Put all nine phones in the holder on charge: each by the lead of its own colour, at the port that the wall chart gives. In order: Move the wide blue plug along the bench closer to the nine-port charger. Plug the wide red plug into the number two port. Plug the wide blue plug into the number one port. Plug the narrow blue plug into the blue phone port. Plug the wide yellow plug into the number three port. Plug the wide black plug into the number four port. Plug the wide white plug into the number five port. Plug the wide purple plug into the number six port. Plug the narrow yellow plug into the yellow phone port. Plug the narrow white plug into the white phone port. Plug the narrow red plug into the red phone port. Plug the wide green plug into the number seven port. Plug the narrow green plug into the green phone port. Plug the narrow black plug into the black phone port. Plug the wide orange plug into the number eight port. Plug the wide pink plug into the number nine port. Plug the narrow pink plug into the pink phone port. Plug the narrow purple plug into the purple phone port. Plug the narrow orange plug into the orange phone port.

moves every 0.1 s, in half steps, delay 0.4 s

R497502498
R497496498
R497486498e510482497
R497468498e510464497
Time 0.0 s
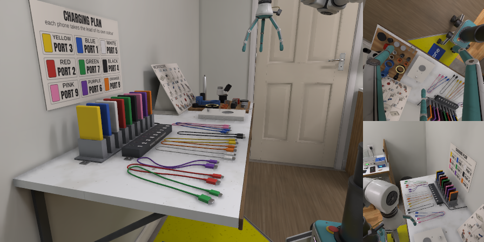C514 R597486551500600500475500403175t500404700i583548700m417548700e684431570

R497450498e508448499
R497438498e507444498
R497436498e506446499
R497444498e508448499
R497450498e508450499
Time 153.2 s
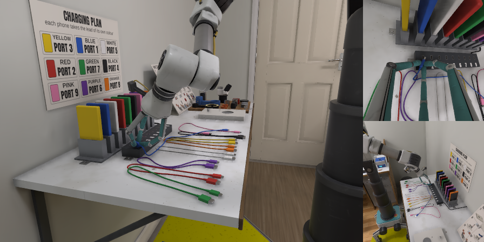C514 R466557418457579544572500570005t500488700i506505700m494505700e528449457

hold
R502488501496504502500
R503478502491510506500
R502474504483518510500
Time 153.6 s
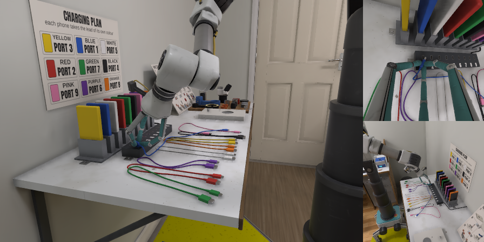C514 R466557418457579544572500570005t500487700i506504699m494504700e528449457

R505482504478524513500
R505488506475528516500
R505490504472530517500
R505492506472532517500
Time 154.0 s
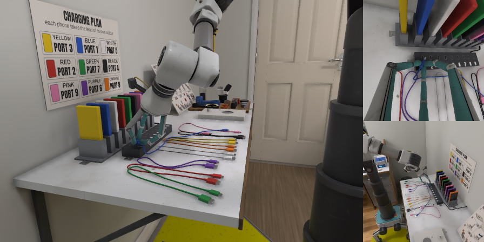C514 R466554418457580542576507565005t500487700i506504699m494504700e529448459

R504492505472532517500
R504494505472532517500
R504494505472530517500
R505496504472530517500
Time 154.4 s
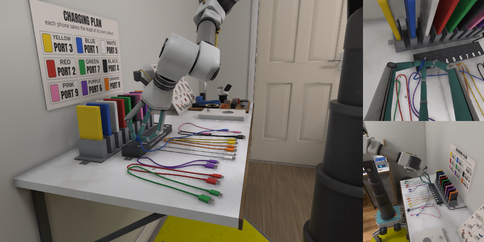C514 R467553418457582537584522550005t500487700i506504699m494504700e533450465

R505494506472530517500
R505494506474530518500
R505496506472532517500
R505496504472530517500
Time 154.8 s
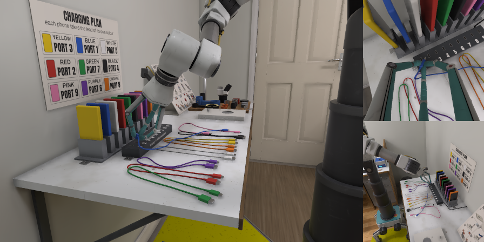C514 R467551418455583532588537529005t500487700i506504699m494504700e538453469

R505496506472532517500
R504494505474530518500
R505496506472532517500
R505496504471530518500
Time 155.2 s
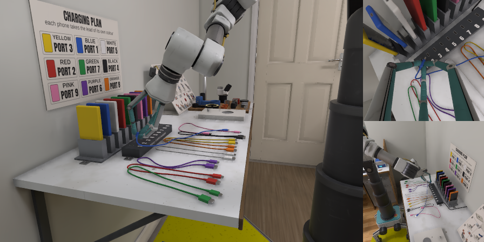C514 R467551419452584527587548505005t500487700i506504699m494504700e544456473

R506496505471530518500
R506496505474530518500
R505496504472532517500
R505496504472532517500
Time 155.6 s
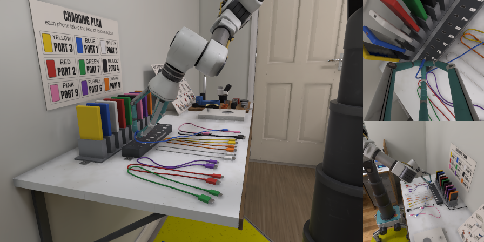C514 R467549419449583523581556481005t500487700i506504699m494504700e550459476

R505496504472530517500
R505496504482520514500
hold
hold
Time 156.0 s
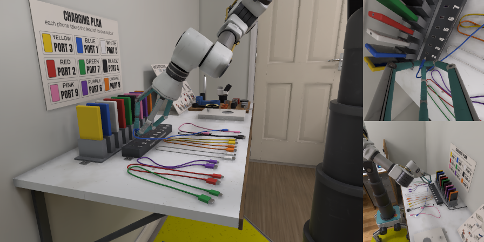C514 R468548419444581520569558457005t500487700i506504699m494504700e557463478

R502502501500500500500
hold
hold
hold
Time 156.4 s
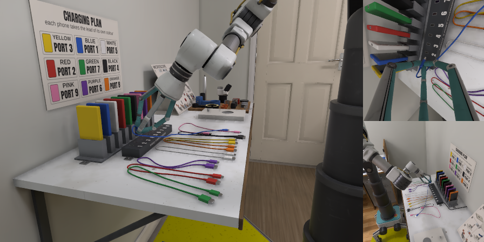C514 R468548420441579518561558447005t500487700i506504699m494504700e560465479

R500502500491512506500
R497502500482522511500
R496504502474530515500
R495504504471532518500
R495504504471532518500
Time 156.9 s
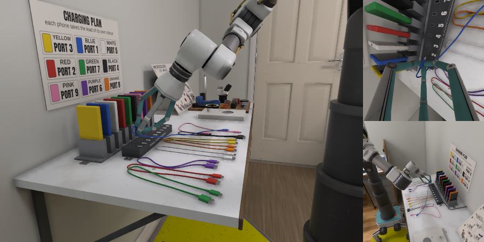C514 R468548420441579518561558445005t500487700i506504699m494504700e560465479

R496504502471532518500e522522491
R494504501471532518500
R494504501471532518500
R494504501471532518500
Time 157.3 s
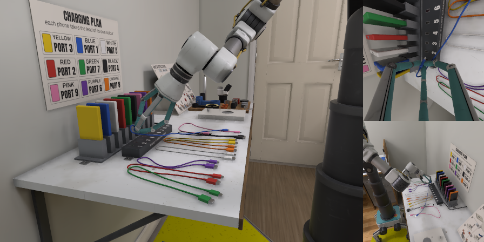C514 R466548420438576517546553429005t500487700i506504699m494504700e565470478

R494504501471532518500
R494504501471532518500
R494504501471532518500
R494504501471532518500
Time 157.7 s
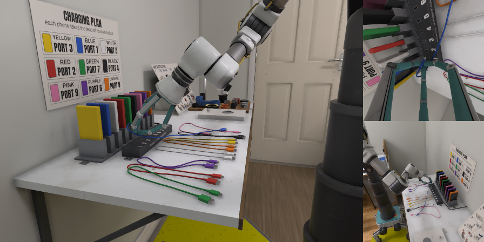C514 R465548420433573517525543414005t500487700i506504699m494504700e570474476

R494504501471532518500
R494504501471532518500
R496504499471532518500
R496504499471532518500
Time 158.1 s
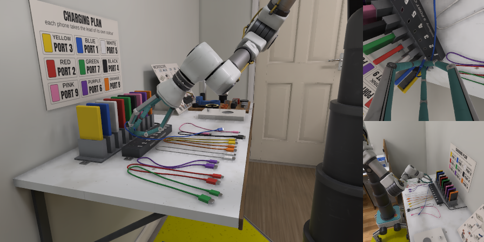C514 R463548420429568518504529404005t500487700i506504699m494504700e574479472

R494504501474530518500
R497504500482522511500
hold
hold
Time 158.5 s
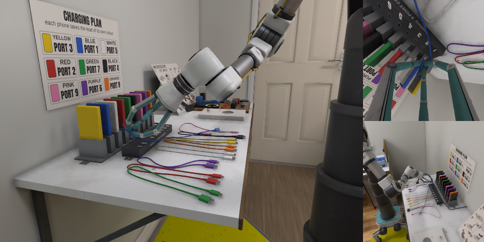C514 R461549420426563521480509402005t500487700i506504699m494504700e578483468

R502500501
hold
hold
hold
